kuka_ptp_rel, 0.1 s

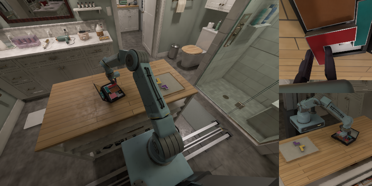R joints 2 53 30 75 -47 69 0, 665 149 53, 1 0 -100, -23 97 0, 25. Torso joints 510. Camera 11 155 634, 60 -24 -77, -38 -93 0

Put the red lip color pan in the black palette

PTP_REL {A1 0.58, A2 0.52, A3 1.19, A4 0.13, A5 -1.28, A6 0.00, A7 0.85}
GRIP(0.2)
